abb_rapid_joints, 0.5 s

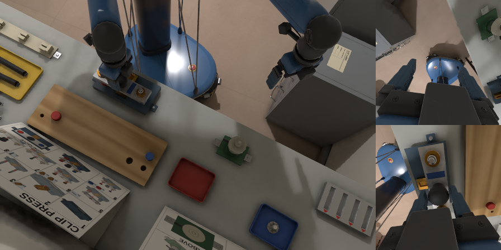R joints 8 -12 114 0 -102 -50, 355 -256 115, 0 0 -100, 67 -74 0, 51. L joints -4 21 90 0 -111 4, 553 187 203, 0 0 -100, 0 -100 0, 94. Torso joints 830. Base. Camera 812 -277 1011, -26 17 -95, 36 93 7
T_ROB_R: MoveAbsJ [8.4,-12.2,113.6,0.0,-101.5,-50.5], vmax, fine, tool0;
T_ROB_R: g_MoveTo 51.5;
T_ROB_L: MoveAbsJ [-3.5,20.9,89.9,0.0,-110.8,3.5], vmax, fine, tool0;
T_ROB_L: g_MoveTo 94.0;
Set_torso [830.1];
Set_base [0.0,0.0,0.0];

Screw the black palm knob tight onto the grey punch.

T_ROB_R: MoveAbsJ [8.3,-12.1,113.5,0.0,-101.7,-103.1], vmax, fine, tool0;
Set_base [0.1,0.0,0.0];
